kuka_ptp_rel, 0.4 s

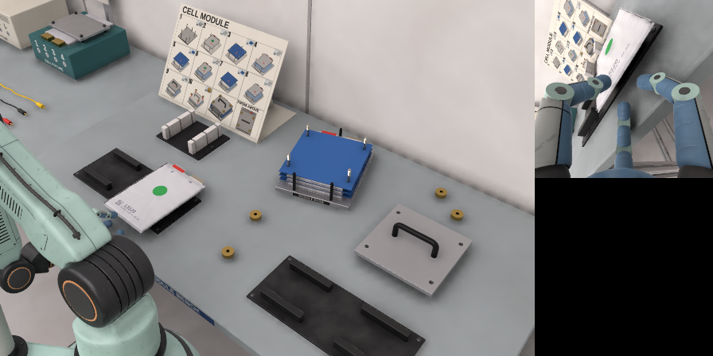R joints -65 52 133 -83 85 10, 288 161 30, 82 -54 -21, -17 11 -98, 36, tips 0 -26 146, 23 13 146, -22 13 146. Torso joints 255. Base. Camera -566 -376 991, 74 13 -66, 16 -99 -2

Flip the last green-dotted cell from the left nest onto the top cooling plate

PTP_REL {A1 7.45, A2 -0.94, A3 1.44, A4 -7.46, A5 0.71, A6 0.54}
GRIP(35.3)
